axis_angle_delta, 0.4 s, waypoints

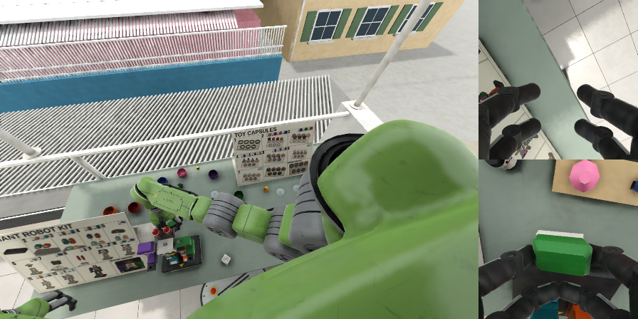R 413 97 64, -27 5 -96, -18 -98 0, 36, tips 18 -25 146, 18 27 146, -18 6 140, -18 -5 140. L 324 466 143, 0 1 -100, -62 78 1, 32, tips 18 24 147, 18 -24 147, -18 -24 146, -18 24 147. Base. Camera 94 -38 852, 48 -32 -82, -55 -84 0

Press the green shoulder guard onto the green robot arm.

right position: 2.2 0.2 15.7; rotation: -0.21 -0.74 -0.64 2.5; gripper: 2.1; thumb: 0.0 2.9 -1.3; index: 0.0 -4.1 -1.8; middle: 0.0 -1.7 -1.0; ring: 0.0 1.7 -1.0
left position: 0.0 0.0 0.0; rotation: 0.90 -0.43 -0.02 0.1; gripper: 3.2; thumb: 0.0 -0.1 -0.1; index: 0.0 0.0 0.0; middle: 0.0 0.0 0.0; ring: 0.0 -0.1 0.0
base: 0.0 0.0 0.0
